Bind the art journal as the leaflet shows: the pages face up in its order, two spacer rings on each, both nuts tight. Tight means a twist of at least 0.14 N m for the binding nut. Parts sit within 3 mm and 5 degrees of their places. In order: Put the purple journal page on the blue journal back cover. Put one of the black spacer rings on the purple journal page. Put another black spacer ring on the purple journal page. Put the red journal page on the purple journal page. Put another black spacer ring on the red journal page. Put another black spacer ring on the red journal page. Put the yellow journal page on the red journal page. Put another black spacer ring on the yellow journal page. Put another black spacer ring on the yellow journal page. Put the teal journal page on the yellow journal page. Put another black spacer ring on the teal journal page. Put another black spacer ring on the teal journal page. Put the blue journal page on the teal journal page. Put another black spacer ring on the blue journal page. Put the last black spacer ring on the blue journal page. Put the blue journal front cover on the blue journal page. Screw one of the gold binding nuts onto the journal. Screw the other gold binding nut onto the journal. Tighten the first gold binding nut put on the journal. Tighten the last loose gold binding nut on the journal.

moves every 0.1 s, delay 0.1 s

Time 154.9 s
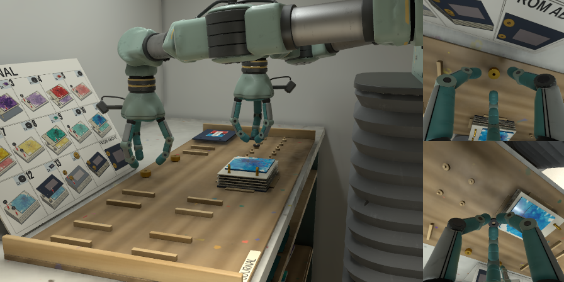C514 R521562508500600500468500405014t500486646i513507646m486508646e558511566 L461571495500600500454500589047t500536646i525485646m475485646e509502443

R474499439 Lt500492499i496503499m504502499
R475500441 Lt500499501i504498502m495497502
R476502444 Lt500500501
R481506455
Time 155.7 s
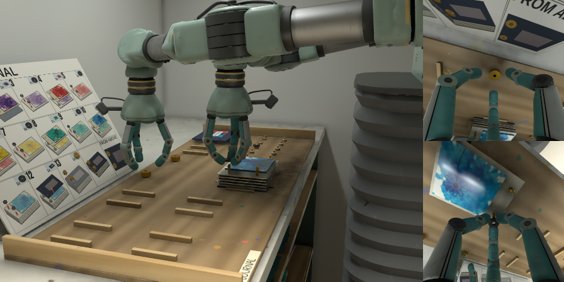C514 R507566478500600500468500405014t500486646i513507646m486508646e543513538 L461571495500600500454500589048t500532647i527484647m472484647e509502443

hold
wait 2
Ri494498497
R502499501
L504498499
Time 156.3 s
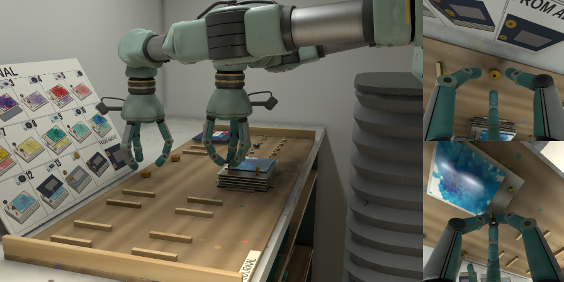C514 R507566478500600500468500405014t500486646i513507646m486508646e543513538 L461571495500600500454500589048t500532647i527484647m472484647e509502443

R502499501
hold
hold
R503500500
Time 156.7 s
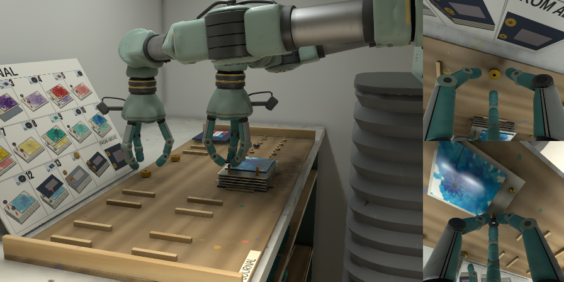C514 R507566479500600500468500405014t500486646i513507646m486508646e543513539 L461571495500600500454500589048t500532647i527484647m472484647e509502442

R503502501
R503503501
hold
R501501499
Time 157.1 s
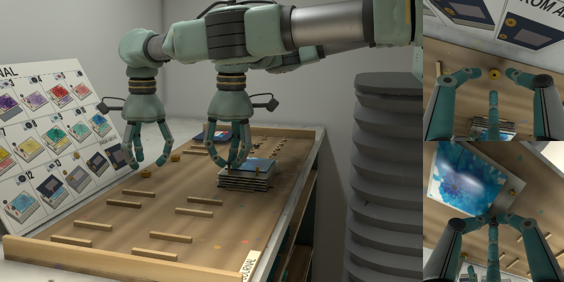C514 R508567479500600500468500405014t500486646i513507646m486508646e544514539 L461571495500600500454500589048t500532647i527484647m472484647e509502442

R501500499
R502500500
hold
R502500501
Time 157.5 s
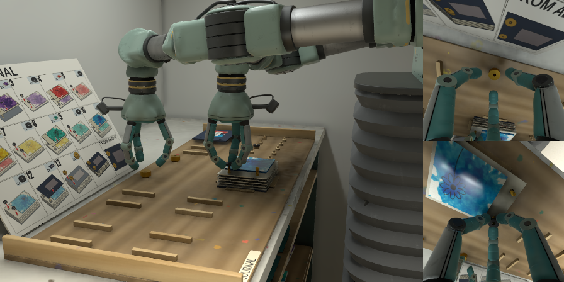C514 R508568479499600500468500405014t500486646i512507646m486508646e544514539 L461571495500600500454500589048t500532647i527484647m472484647e509502442

R502500500
hold
hold
R501499500
R501500500
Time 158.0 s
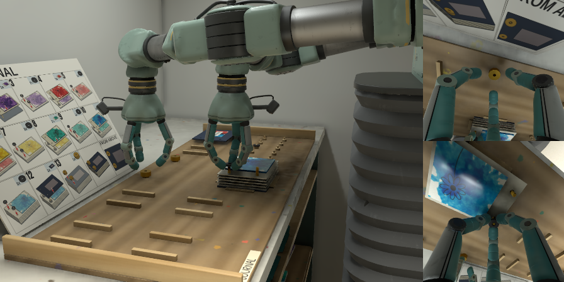C514 R508568479500600500468500405014t500486646i512507645m486508646e544515539 L461571495500600500454500589048t500532647i527484647m472484647e509502442

R501503500
R501504500
hold
hold
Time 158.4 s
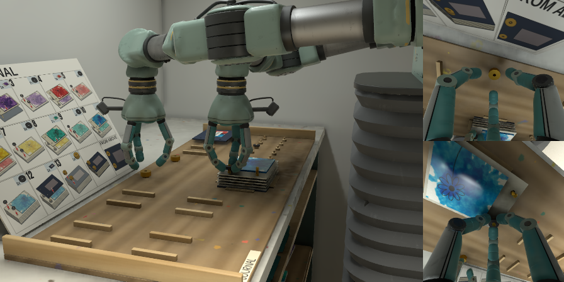C514 R508569479500600500468500405014t500486646i512507645m486508646e544515539 L461571495500600500454500589048t500532647i527484647m472484647e509502442

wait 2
Rt500502499i497498499m504498498
Rt500501500i499500500m501500500
Rt500499500i501501500m499501500
Rt500497500i502501500m498501500
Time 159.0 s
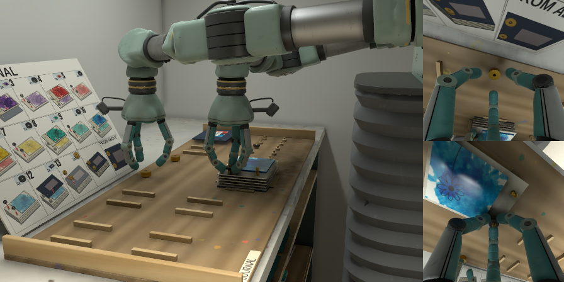C514 R508569479500600500468500405015t500486646i513508646m485509646e544515539 L461571495500600500454500589048t500532647i527484647m472484647e509502442

R501498500t500495500i504502500m496502500
Rt500491500i507504500m493504500
Rt500485501i510506500m492505500
Rt500485501m493504500
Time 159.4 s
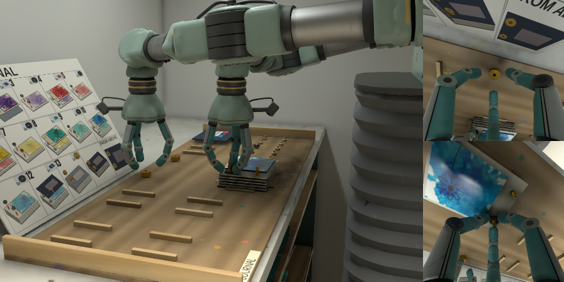C514 R508569479500600500468500405026t500480645i517510646m481511646e544515539 L461571495500600500454500589048t500532647i527484647m472484647e509502442

Rt500488501i506503501
Rt500497501
Rt500502500
Rt500504500
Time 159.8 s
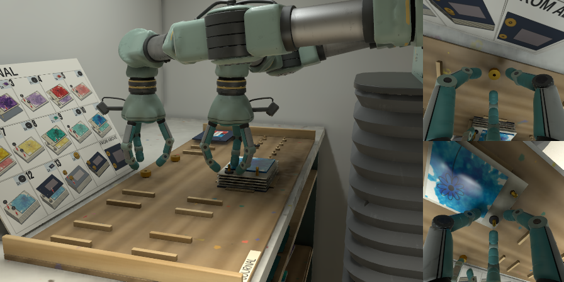C514 R508569479500600500468500405044t500467647i524514646m475514646e544515539 L461571495500600500454500589048t500532647i527484647m472484647e509502442

R502495500t500504500
R502488502t500503500
R504481510
R508479525t500499500
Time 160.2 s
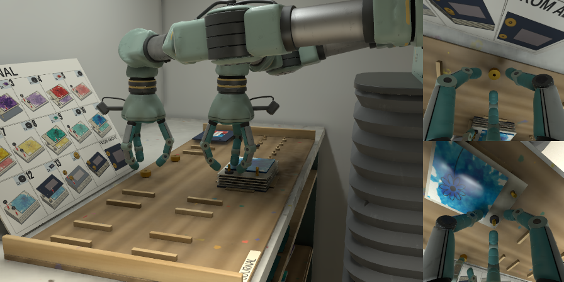C514 R508567480500600500468500405041t500472647i525514647m475515646e544513540 L461571495500600500454500589048t500532647i527484647m472484647e509502442

R512482540t500499500
R515489552
R516495558
R517499560
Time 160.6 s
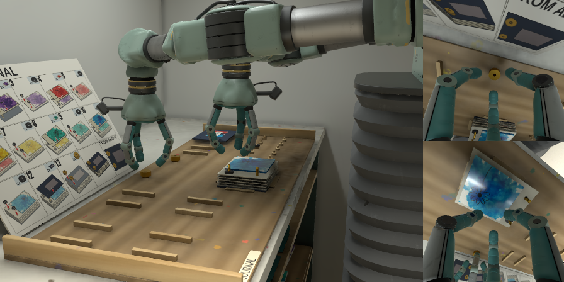C514 R512562494499600500468500405042t500471647i525514647m475515646e550510556 L461571495500600500454500589048t500532647i527484647m472484647e509502442

R517499559
R518499557
R518498557
R517498557
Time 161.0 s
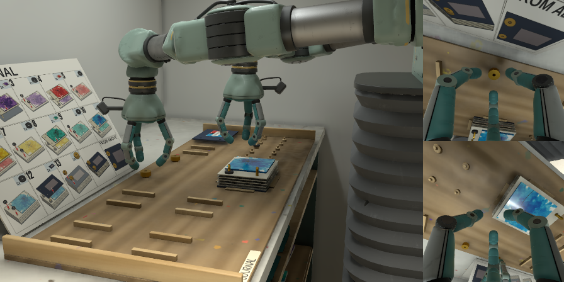C514 R518562516499600500468500405042t500471647i525514647m475515646e563509573 L461571495500600500454500589048t500532647i527484647m472484647e509502442

R517498558
R517499558
R517499558
R517499557
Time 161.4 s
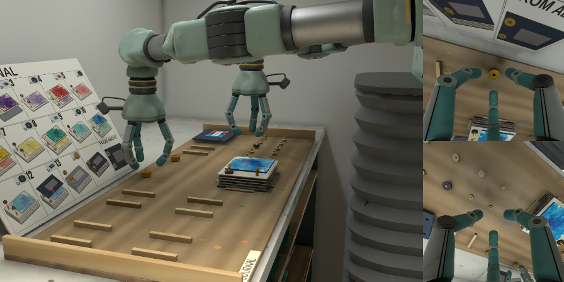C514 R524562537499600500468500405042t500471647i525514647m475515646e578507586 L461570495500600500454500589048t500532647i527484647m472484647e509502442

R516503554
R514512548
R510519536
R506522520
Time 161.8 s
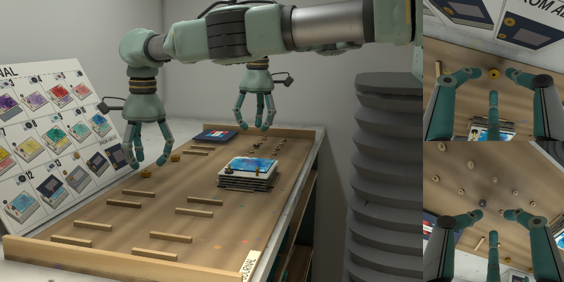C514 R530564556499600500468500405042t500471647i525514647m475515646e591507593 L461570495500600500454500589048t500532647i527484647m472484647e509502442

R503518507
R501510500
hold
hold
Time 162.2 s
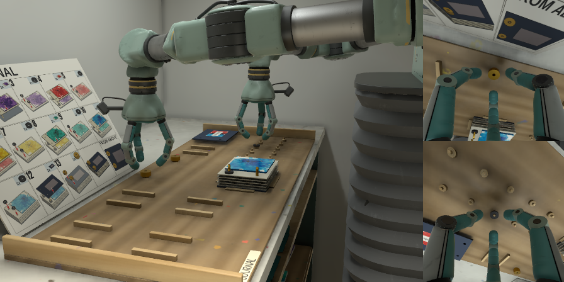C514 R530570560500600500468500405042t500471647i525514647m475515646e593509593 L461571495500600500454500589048t500532647i527484647m472484647e509502442

hold
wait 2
R500498498
hold
hold
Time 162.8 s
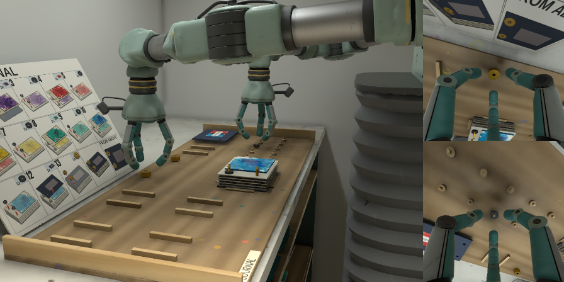C514 R530570560500600500468500405042t500471647i525514647m475515646e593509593 L461571495500600500454500589048t500532647i527484647m472484647e509502442

R501498498
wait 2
R501506499
R501513499
R501518499500500499500
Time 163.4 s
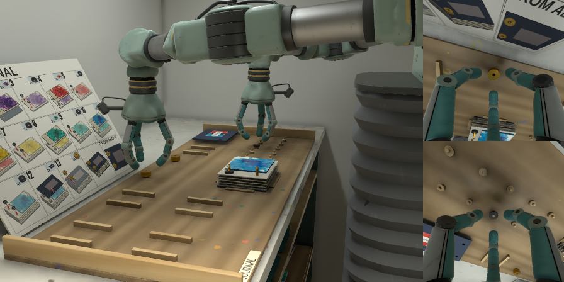C514 R530573560500600500468500405042t500471647i525514647m475515646e593510593 L461570495500600500454500589048t500532647i527484647m472484647e509502442

R501517499
R501510499
R501504499
hold
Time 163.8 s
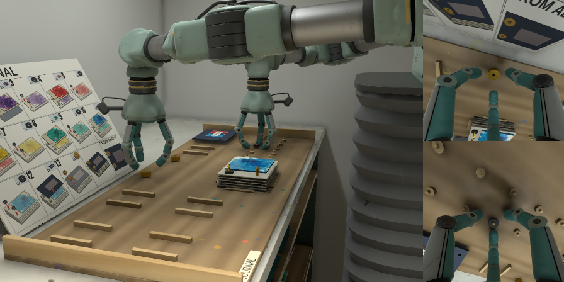C514 R531577559500600500468500405042t500471647i525514647m475514646e593513592 L461570495500600500454500589048t500532647i527484647m472484647e509502442

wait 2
Rt500508500i494496500m506497500
Rt500512500i490494500m510494500
Rt500512500i489494500
Rt500505500i493496500m509495500
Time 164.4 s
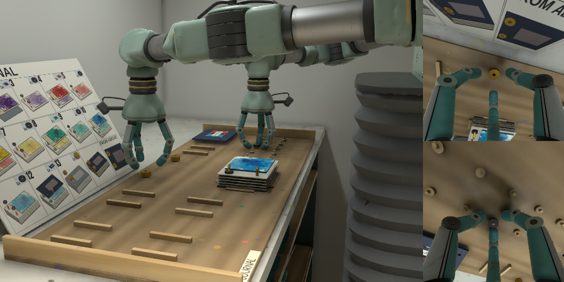C514 R531577559501600500468500405024t500481647i518510647m483510646e593513592 L461570495500600500454500589048t500532647i527484647m472484647e509502442

Rt500505500i495497500m504498500
Ri496498500m504498500
Rt500504499i495497498m503498498
Rt500505497i493496496m506496496
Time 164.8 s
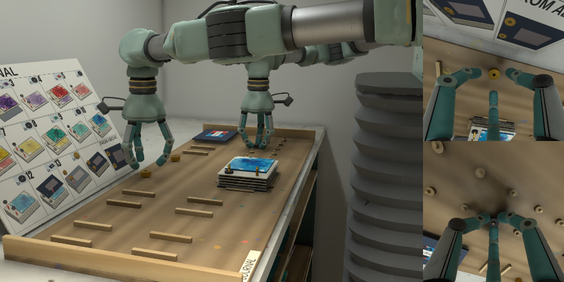C514 R531577559500600500468500405016t500485647i514508647m486508647e593513592 L461570495500600500454500589048t500532647i527484647m472484647e509502443

R501496500
R501488499t500506498i493496497m508495497
R500475496t500505498i494498498m507496497
R499462490t500504499i495499499m506496498
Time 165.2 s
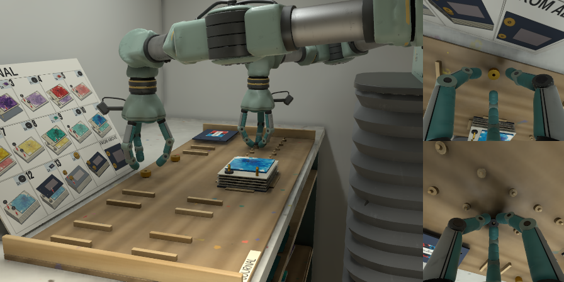C514 R530574559500600500468500405014t500486646i513507646m487508646e593511592 L461571495500600500454500589048t500532647i527484647m472484647e509502442

R498459477i495499498
R497467459
R495481444
R494491436 L502499498
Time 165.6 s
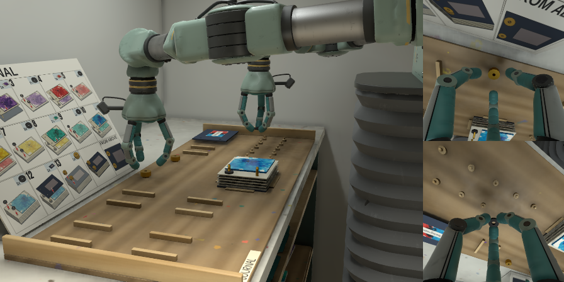C514 R529562547500600500468500405014t500486647i513507647m486508647e585506590 L461570495500600500454500589048t500532647i527484647m472484647e509502442

R494496434
R495498433
R495498433
R495498434
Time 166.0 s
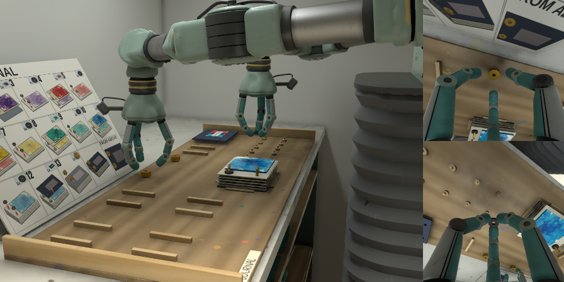C514 R527562524500600500468500405014t500486647i513507647m486508647e569509579 L461571495500600500454500589048t500532647i527484647m472484647e509502442

R494498434
R495498434
R495499434
R496499434
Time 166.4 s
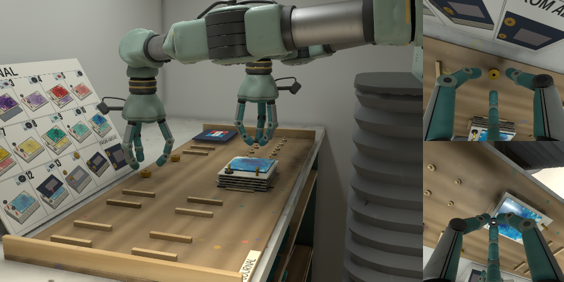C514 R524561500501600500468501405014t500486647i513507647m486508647e555511562 L461571495500600500454500589048t500532647i527484647m472484647e509502442

R495501436
R495503439
R496506449m506495496
R498510466
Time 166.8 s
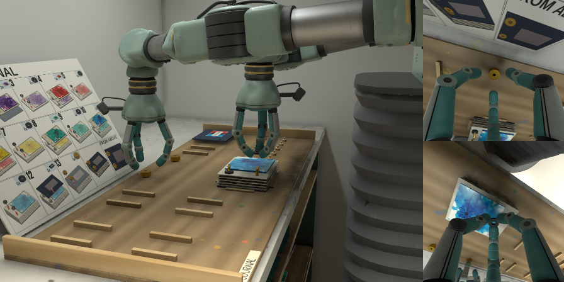C514 R522563478501600501468501405014t500486647i513507647m486508647e545513543 L461571495500600500454500589048t500532647i527484647m472484647e509502442

R500511482
hold
hold
R501499500
